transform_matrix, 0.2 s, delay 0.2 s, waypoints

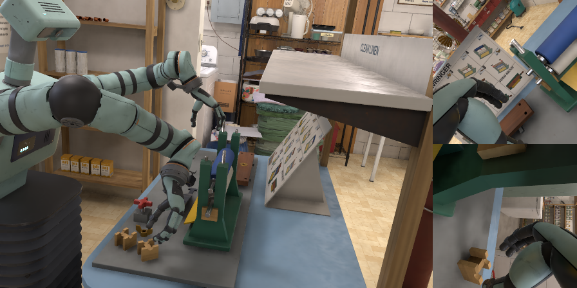R 534 -197 71, -48 -38 -79, 63 -78 0, 45, tips 12 10 104, 18 68 105, 3 69 105. L 555 215 206, 0 1 -100, -100 1 0, 64, tips 13 -1 104, 17 -77 105, 4 -78 105. Base. Camera 745 -881 504, -13 94 -30, 98 16 8
right matrix: 0.614 0.626 -0.481 0.534 0.494 -0.780 -0.384 -0.197 -0.616 -0.002 -0.788 0.071; gripper: 0.045; thumb: 0.012 0.010 0.104; index: 0.018 0.068 0.105; middle: 0.003 0.069 0.105
left matrix: -0.011 -1.000 0.001 0.555 -1.000 0.011 0.009 0.215 -0.009 0.000 -1.000 0.206; gripper: 0.064; thumb: 0.013 -0.001 0.104; index: 0.017 -0.077 0.105; middle: 0.004 -0.078 0.105
base: 0.000 0.000 0.000

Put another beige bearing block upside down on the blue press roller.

right matrix: 0.610 0.633 -0.477 0.530 0.497 -0.775 -0.391 -0.203 -0.617 0.001 -0.787 0.046; thumb: 0.013 0.010 0.104
left matrix: -0.010 -1.000 0.003 0.555 -1.000 0.010 0.016 0.215 -0.016 -0.003 -1.000 0.205; gripper: 0.065; thumb: 0.013 0.000 0.105; middle: 0.004 -0.078 0.106
